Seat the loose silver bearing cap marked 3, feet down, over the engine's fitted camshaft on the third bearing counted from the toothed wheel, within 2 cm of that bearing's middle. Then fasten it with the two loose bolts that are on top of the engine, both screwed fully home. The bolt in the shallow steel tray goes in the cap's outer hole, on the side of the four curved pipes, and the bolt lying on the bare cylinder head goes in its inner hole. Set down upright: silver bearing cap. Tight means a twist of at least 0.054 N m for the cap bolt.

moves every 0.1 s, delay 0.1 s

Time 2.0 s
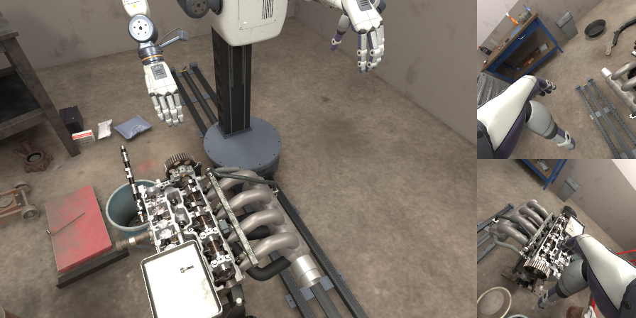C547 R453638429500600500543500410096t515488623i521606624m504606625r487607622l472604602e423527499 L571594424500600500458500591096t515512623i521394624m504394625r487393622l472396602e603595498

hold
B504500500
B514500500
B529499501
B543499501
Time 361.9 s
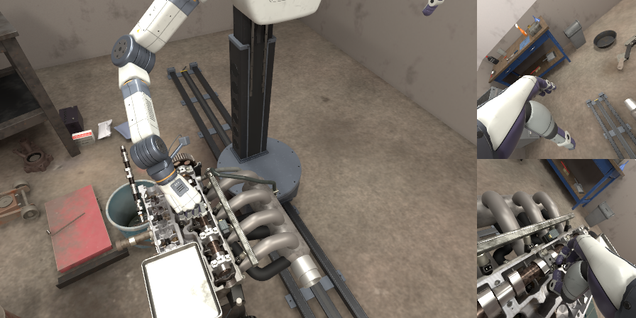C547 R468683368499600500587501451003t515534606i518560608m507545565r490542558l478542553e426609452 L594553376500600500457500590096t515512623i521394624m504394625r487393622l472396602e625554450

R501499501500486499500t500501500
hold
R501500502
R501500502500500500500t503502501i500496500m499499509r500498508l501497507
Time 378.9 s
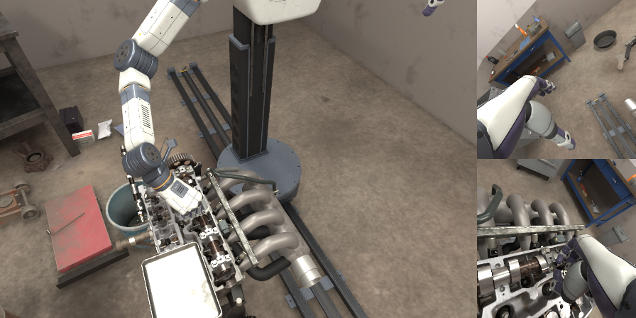C547 R468683368500600500593500462003t514535605i518561608m506544564r490543557l479541552e429611450 L594553376500600500457500590096t515512623i521394624m504394625r487393622l472396602e625554450

R501500502t503500501i500499500m500500503r500499503l500499502
Rt504504501m500499510r500498509l500498508
Ri500499500r500498509
R501501502500501500500t501499500
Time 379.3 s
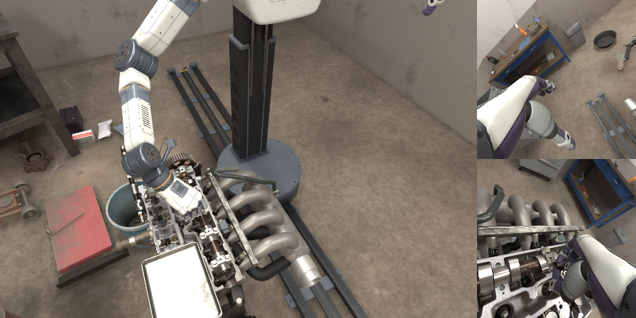C547 R468683368500600500593500462001t517536607i518561608m506543570r490541562l478539557e429611450 L594553376500600500457500590096t515512623i521394624m504394625r487393622l472396602e625554450

Rt501500498i501497498r500500501l500500501
R501501502500514500500t501503497i501494497m500501498r500500497l501500498
R501501502500533500500t501503498i501495498m500500497e495508528
R500500502500546500500m500500497r500500497l501500497e507524542
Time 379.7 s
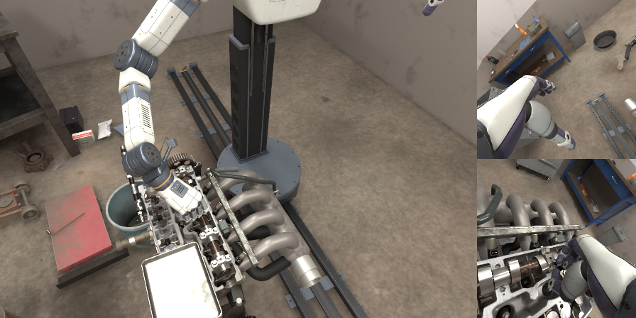C547 R468683368500600501587500450001t517535606i518559607m506543572r490540564l479539558e427612454 L594553376500600500457500590096t515512623i521394624m504394625r487393622l472396602e625554450

R500500502499549500500t501504499i500498500m500500497r500500497e520532544
R500500501499550501500t501505498i500498499m500500497l500500498
R500500500499551501500i501496498m500500497r500500497l500500498e548539536
R500500500499553500500t501506498i501495498m500500497l500501498
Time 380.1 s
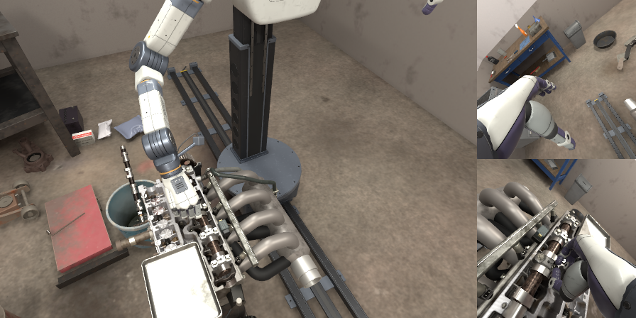C547 R468683369500600501536501407000t517537605i519557607m506543568r490540561l479539556e440626470 L594553376500600500457500590096t515512623i521394624m504394625r487393622l472396602e625554450

R500500500499554501500i501494498m500500497r500501498l500501498e573537519
R500499500499551501500i501494497m500500497r500501498l500501498
R501500500499532501500t502507497i501493496m500501498r500501498l500501498e543514502
R501500499499513501500m500501498
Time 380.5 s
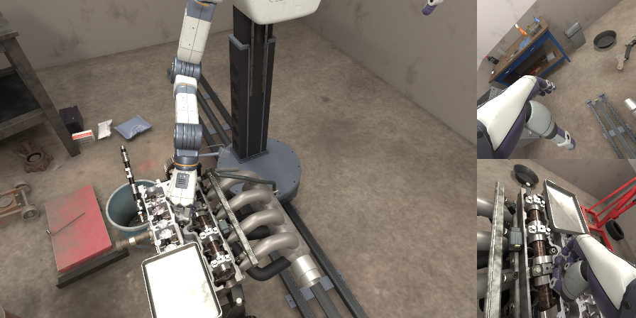C547 R468683370501600501467501406000t515537605i519557607m507543565r490541558l479540553e465637475 L594553376500600500457500590096t515512623i521394624m504394625r487393622l472396602e625554450

Rr499501498l500501498
hold
Rt504505498i501495497r500501499
Rt501501499i500499499r501500501l500500501
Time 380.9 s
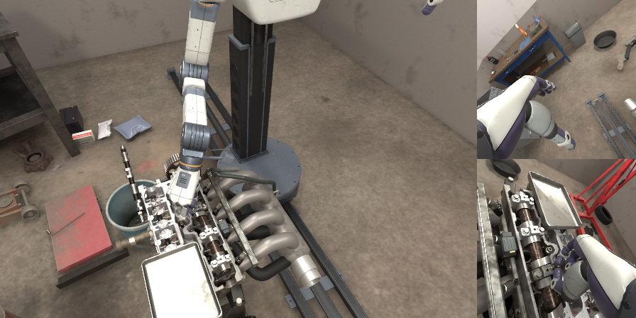C547 R468683370500600501463501407000t514537605i519557607m507544563r490542556l478542551e465637474 L594553376500600500457500590096t515512623i521394624m504394625r487393622l472396602e625554450

R501500499499495500500t500499500i500501500
R501500498499476500500t500497500i500502500r500499501
R500500498499458500500
R499500498499450500500t501498501
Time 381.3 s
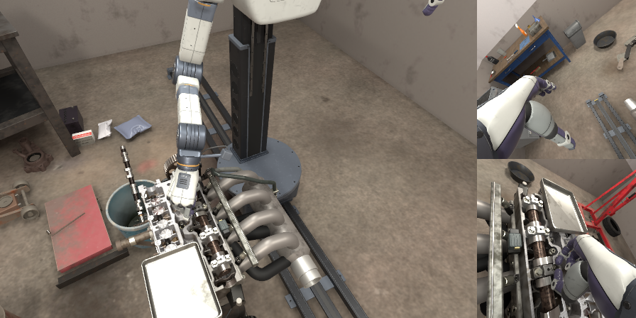C547 R468683369500600501494501400002t514535605i519559607m507544563r490541557l478541552e452632474 L594553376500600500457500590096t515512623i521394624m504394625r487393622l472396602e625554450

R499499499499450499500
R500498498500452499500t501500500i500501500m500500503r500500502l500499501e444455467
R500499498500455499500t501500500
R501499498499455499500m500499503l501499502
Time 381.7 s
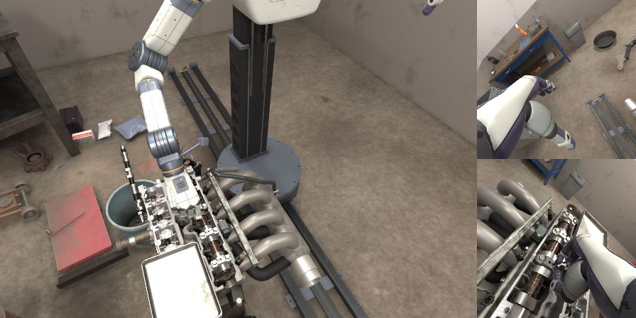C547 R468684369499600501559501419003t515534605i519560607m507544565r490541559l478541553e429615462 L594553376500600500457500590096t515512623i521394624m504394625r487393622l472396602e625554450

R500499499499453499500r500500501
R500498499500458499500
R501498500500475498500i499500500
R501499501500491499500i500499500
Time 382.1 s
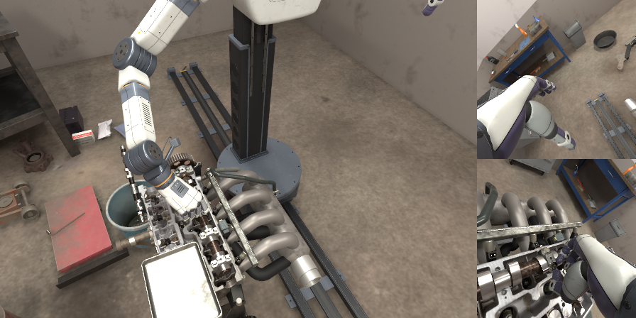C547 R468683368500600500592500461003t515534606i518561608m507543567r490541560l479540554e428610450 L594553376500600500457500590096t515512623i521394624m504394625r487393622l472396602e625554450

hold
hold
Rt503504501i500499500m500500508r500499506l500499506
hold
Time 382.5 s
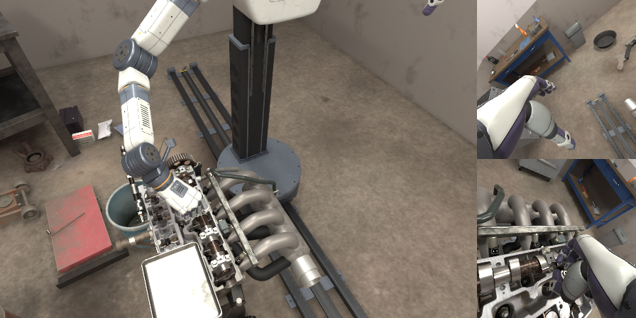C547 R468683368500600500593500462003t515535606i518562608m507543568r491541561l479540555e428610450 L594553376500600500457500590096t515512623i521394624m504394625r487393622l472396602e625554450

R501501501500501500500
R501501501500505500500t501499499i500498499m500501501l500500501
R501501502500521500500t501501498i501495498m500500499r500500499l500500499
R501501502500539501500t501502498m500500497r500500497l501500497e501517536
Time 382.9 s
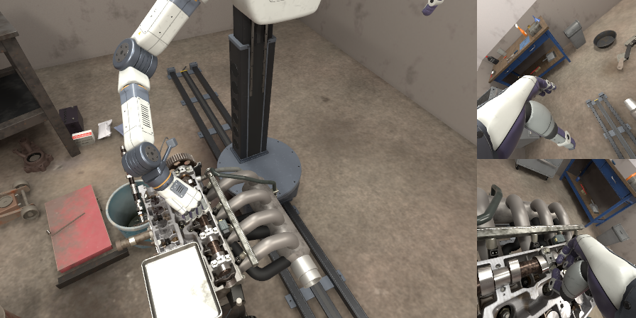C547 R468683368500600501587500451002t517535606i518560608m507543574r491540565l478539560e427610452 L594553376500600500457500590096t515512623i521394624m504394625r487393622l472396602e625554450

R500500502500549501500m500500497e515531546
R499500501499551500500t501503499i501497499m500500497r500500497l501500497e527537545
R499500500498552500500t501503499m500500497r499501498
R500500500499552501500t501504499i500497499m500500497l500501498
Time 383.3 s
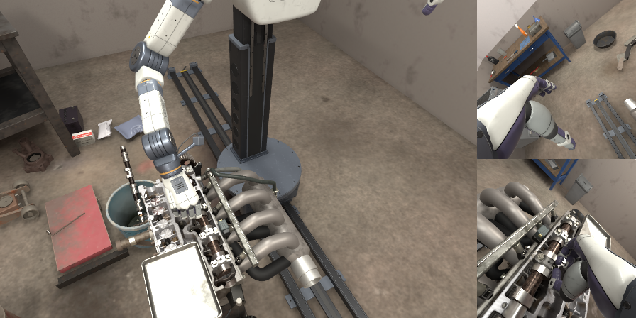C547 R468683369501600501536501407000t517536605i519558607m507543570r490540562l479539556e437624469 L594553376500600500457500590096t515512623i521394624m504394625r487393622l472396602e625554450

R500500500499554501500m500500497r500501498
R500500500499555501500r500501498l500501498
R500500500499542501500t502505498i501497499m500501498r500501498e558521505
R501500500499521501500t503506498i501495498m500501498r500501498l500501498
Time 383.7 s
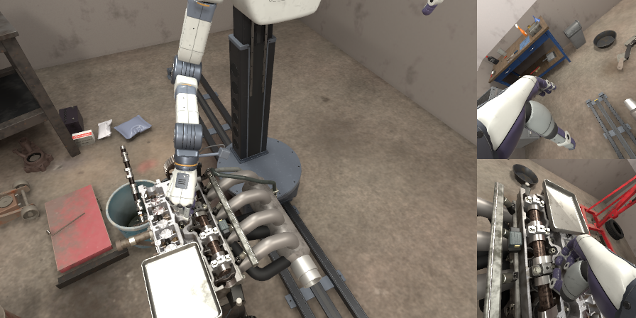C547 R468683370501600501467501405000t515537605i519557607m507544567r490541560l479540554e463637475 L594553376500600500457500590096t515512623i521394624m504394625r487393622l472396602e625554450

R501500499i501494497m500501498r500501498
Rt504507497m500500498r500501498l500501498
Rm500500498
Rt502503499i501497499m500500499
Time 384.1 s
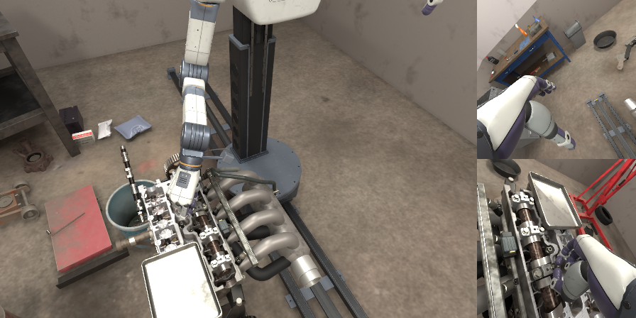C547 R468683370500600501463501407000t515537605i518557607m507544564r490542557l478542552e465637475 L594553376500600500457500590096t515512623i521394624m504394625r487393622l472396602e625554450

Rt500499500i501500500m500500501r500500501l500499501
R501501498499489500500t500497501i500502500
R501501498499472500500i499503500l500500501
R500500498499460500500
R499500499500457500500t501498501i500501500
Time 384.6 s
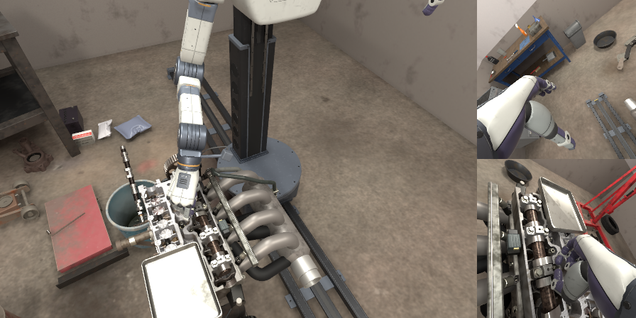C547 R468683369500600500488500401001t514535605i518559608m507544565r490542558l478541553e451632474 L594553376500600500457500590096t515512623i521394624m504394625r487393622l472396602e625554450

R499500498500456500500
R500499498499456499500
R500499499499457499500e461461468
R499499498499457499500e478471467
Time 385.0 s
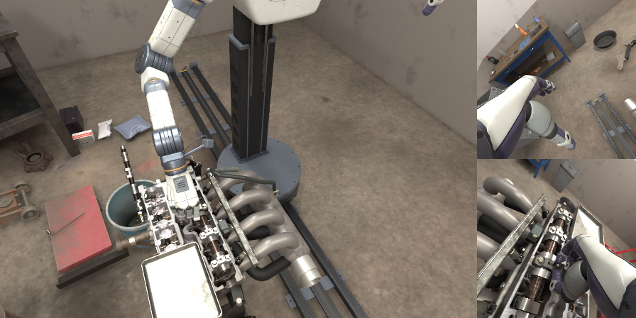C547 R468684369499600501549501413003t514534606i519560607m507544565r490542558l478541553e429616463 L594553376500600500457500590096t515512623i521394624m504394625r487393622l472396602e625554450

R500499498499467498500t500501499
hold
R500499500500496499500
R500499500
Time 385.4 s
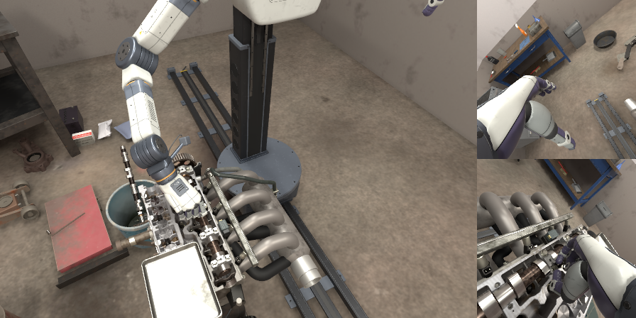C547 R468683368500600500577500437003t514534605i519560608m507544565r490542558l478541553e427612457 L594553376500600500457500590096t515512623i521394624m504394625r487393622l472396602e625554450

Rt502500501i499500500m500499503r500499503l501499502
Rt503504501m499499509r500498508l501498507
hold
R500500500500501501500t502499500
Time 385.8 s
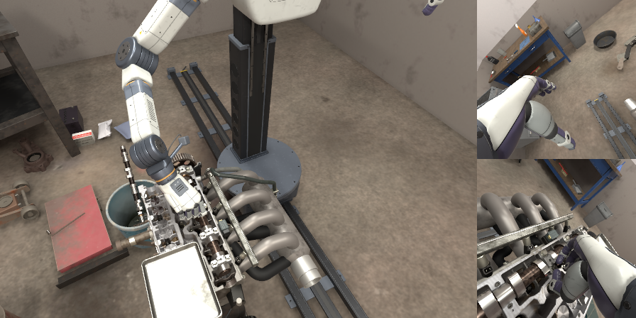C547 R468683368501600500577500437001t516535606i518560608m506543571r490541564l479540557e427612457 L594553376500600500457500590096t515512623i521394624m504394625r487393622l472396602e625554450

Rt502502498i501496498m500501501r499500500l501500500
R501501500500511500500m500500498r500500498l500500498
R500501500500528500500r500500497e507514522
R500501501500540500500m500500498l500500498
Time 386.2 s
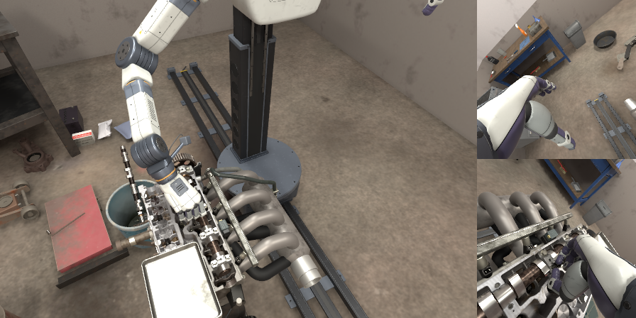C547 R468683368500600501570500429000t518535605i519558606m506543572r490540565l479539558e428614461 L594553376500600500457500590096t515512623i521394624m504394625r487393622l472396602e625554450

R501500501499546500500t500503499i500499500e533536535
R500500500499549500500i500498500m500501499
R500500500500549500500r500501499
R500500500500541501500t501504499m500500499
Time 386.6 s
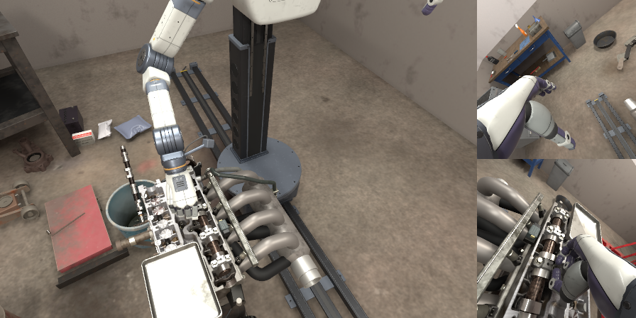C547 R468683369501600500512500401000t517536605i519557606m506544571r490540563l479539557e446630473 L594553376500600500457500590096t515512623i521394624m504394625r487393622l472396602e625554450

R500500500500522501500t501505499i500497499l500500499
Rt502506498m500500499r500500499
R500501499500501501500t503506498i501495498l500501499
Rt503507497m500500499r500500499
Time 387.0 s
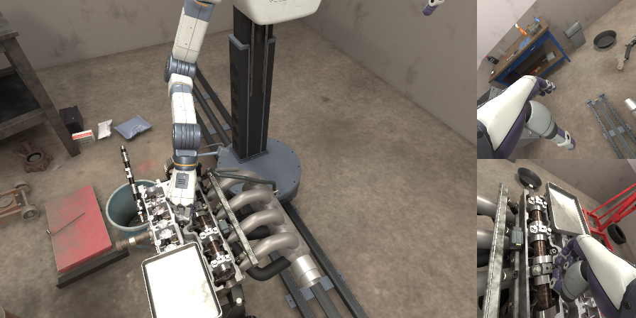C547 R468683369501600500485500401000t516536605i519557607m506544570r490541562l479539556e454633474 L594553376500600500457500590096t515512623i521394624m504394625r487393622l472396602e625554450

R501501499i501494497m500500499r500500499l500501499
Rt501504498i500497498
Rt500501500i500499500m500500501r500500501l500499500
R501501499500491500500t500498500i500502500m500500501r500500501
R501501498500473500500t500497501i500503500
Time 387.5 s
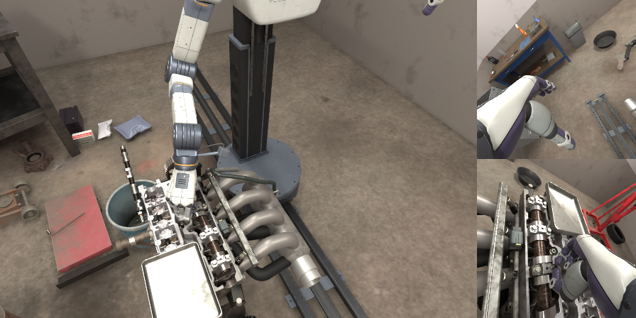C547 R468683369500600500485500401000t516536606i519557607m506544569r490541561l478540555e452633474 L594553376500600500457500590096t515512623i521394624m504394625r487393622l472396602e625554450

R501501498500458500500
R500501499500452500500t501499500
R500501499500452499500e452456466
R499500499500453499500
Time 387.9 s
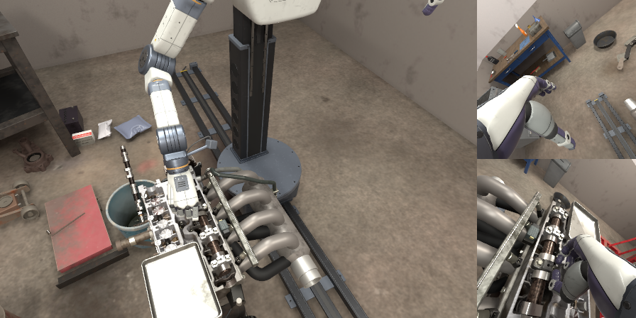C547 R468684369499600501543501410003t516533606i519559607m506544570r490541562l478539556e430617464 L594553376500600500457500590096t515512623i521394624m504394625r487393622l472396602e625554450

R500499498500461499500
R500499499500478499500
R500499500500492499500
Rt500501500
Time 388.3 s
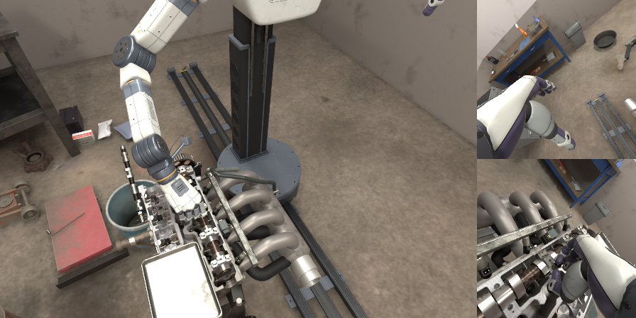C547 R468683368500600500577500437003t516534606i519560607m506544570r490541562l478539556e426611456 L594553376500600500457500590096t515512623i521394624m504394625r487393622l472396602e625554450

hold
Rt501504501i499501501m500500505r500499504l501500504
Rt501504501
R500501500500501500500
